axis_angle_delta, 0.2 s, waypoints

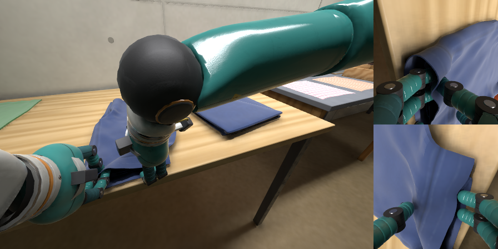R 440 -14 34, 52 17 -84, -80 -26 -54, 50, tips 0 -34 146, 12 33 146, -12 33 147. L 428 71 37, 70 -10 -71, 70 -10 71, 0, tips 0 6 145, 12 -2 147, -12 -2 146. Base. Head -20 32. Camera 192 -31 265, 80 -29 -53, -34 -94 0

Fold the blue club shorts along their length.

right position: 0.0 0.0 -0.3; gripper: 5.0; thumb: 0.0 0.0 0.0; index: 0.0 0.0 0.0; middle: 0.0 0.0 0.0
left position: 0.0 0.0 0.0; gripper: 0.0; thumb: 0.0 -2.8 -2.0; index: 0.0 2.6 -1.6; middle: 0.0 2.3 -1.4
base: 0.0 0.0 0.0
